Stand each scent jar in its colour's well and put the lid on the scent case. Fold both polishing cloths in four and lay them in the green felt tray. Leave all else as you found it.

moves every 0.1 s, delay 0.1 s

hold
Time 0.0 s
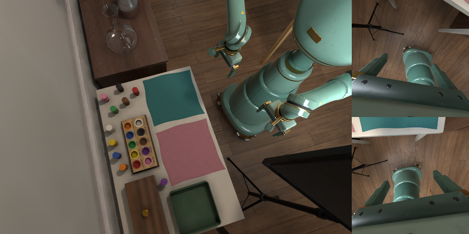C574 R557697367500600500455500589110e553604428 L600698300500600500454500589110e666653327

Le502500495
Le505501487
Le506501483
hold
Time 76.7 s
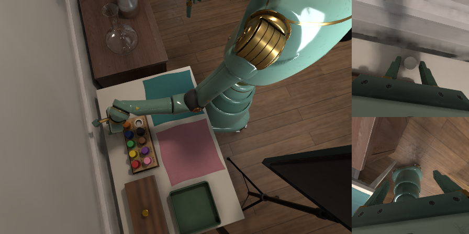C574 R526697453500600500549500587110e574617501 L424721299452587486473500596046e522677317

hold
hold
hold
L500499500500500500492
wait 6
L501488500
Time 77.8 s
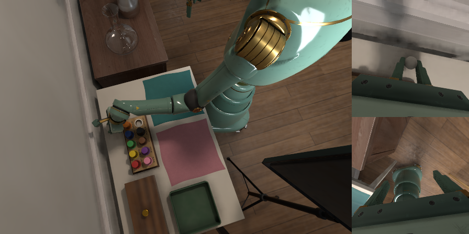C574 R526697453500600500549500587110e574617501 L424721299452587486473500596027e522677317

L501476500
L501465500
L502459500
L509463502
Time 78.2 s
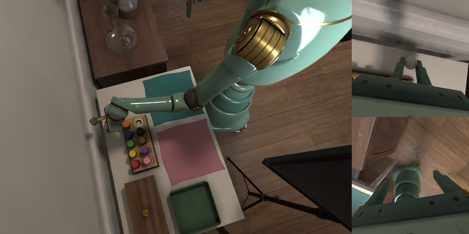C574 R526697453500600500549500587110e574617501 L424710299452586486473500596027e520677319

L519473503e507505507
L532486506
L541496508
L545500509
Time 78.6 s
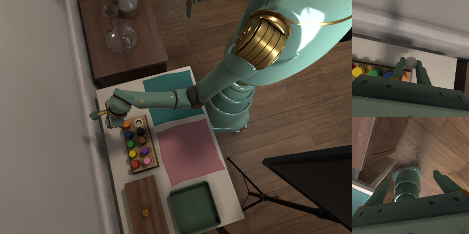C574 R526697453500600500549500587110e574617501 L435700301451586486473500596027e528681324

L546501509
L543505509
L537510507
L523519504
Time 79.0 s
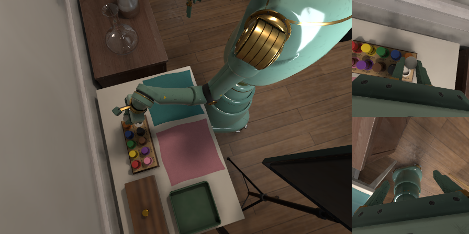C574 R526697453500600500549500587110e574617501 L453701305451586486473500596027e544686329

L510527502
L503527500
L501520500
L500510500
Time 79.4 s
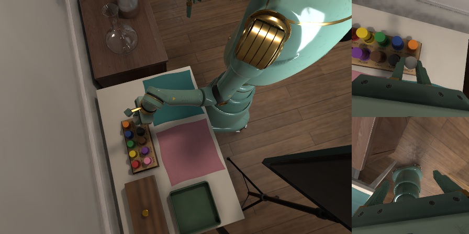C574 R526697453500600500549500587110e574617501 L457711306452587486472500596027e551687327

hold
hold
hold
L501501500
L501502501
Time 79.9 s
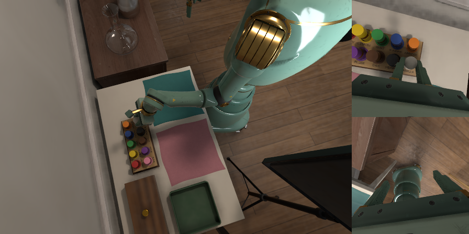C574 R526697453500600500549500587110e574617501 L457713306452587486473500596027e552687326

L501504501
L500506500
L500507500
L500507500
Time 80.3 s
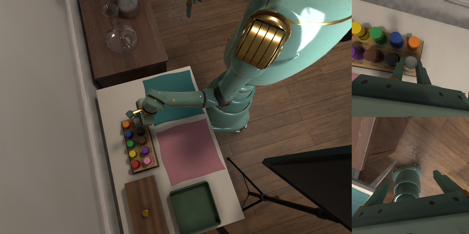C574 R526697453500600500549500587110e574617501 L457716306452587486472500596027e552687326

L501506500
L501504500
L500502500
hold
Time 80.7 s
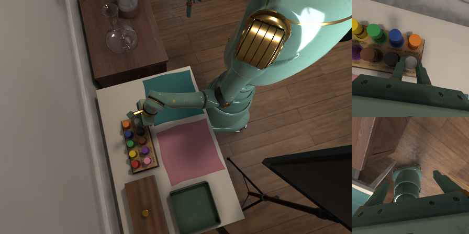C574 R526697453500600500549500587110e574617501 L458718306452587486473500596027e553687325

hold
hold
L501499500500500500515
L501500500500500500508
L500500500
